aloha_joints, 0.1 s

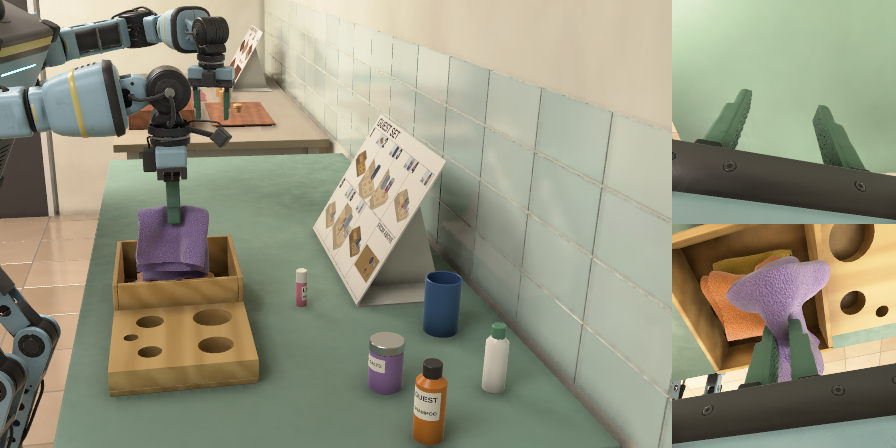R joints 114 51 -79 69 84 -98 3, 594 -434 980, 1 -2 -100, 25 -97 2, 12. L joints 128 52 -96 98 -82 93 -44, 518 297 1004, -1 1 -100, 100 0 -1, 61. Torso joints 417. Base. Camera 905 -1647 1391, -3 94 -33, 100 4 2
[2.227, 0.907, -1.672, 1.710, -1.432, 1.626, -0.772, 0.55, 1.983, 0.889, -1.384, 1.201, 1.469, -1.711, 0.047, 0.11, 0.417, 0.000, 0.000, 0.000]

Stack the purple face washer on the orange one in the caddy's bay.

[2.227, 0.907, -1.672, 1.709, -1.431, 1.626, -0.773, 0.56, 1.929, 0.894, -1.399, 1.304, 1.419, -1.664, 0.141, 0.06, 0.417, 0.000, 0.000, 0.000]
